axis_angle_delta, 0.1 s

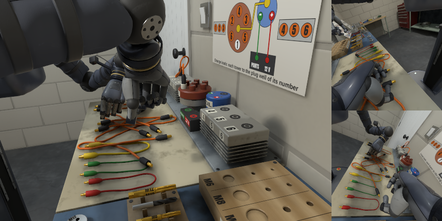R 390 -308 144, -16 6 -98, 34 94 0, 11, tips 17 28 106, 17 66 108, 6 43 74, -10 40 66, -21 39 59. L 295 16 26, -35 1 -94, 14 99 -4, 13, tips 17 -28 106, 17 -67 107, 6 -44 74, -10 -40 66, -21 -39 59. Base. Camera 372 -721 321, 18 91 -37, 98 -21 -6

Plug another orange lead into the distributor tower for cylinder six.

right position: 0.0 0.0 0.0; gripper: 1.2; thumb: 0.0 0.0 0.0; index: 0.0 0.0 0.0; middle: 0.0 0.0 0.0; ring: 0.0 0.0 0.0; little: 0.0 0.0 0.0
left position: 0.0 -0.2 -0.4; rotation: 0.46 -0.87 -0.19 0.2; gripper: 1.3; thumb: 0.0 0.0 0.0; index: 0.0 0.0 0.0; middle: 0.0 0.0 0.0; ring: 0.0 0.0 0.0; little: 0.0 0.0 0.0
base: 0.0 0.0 0.0
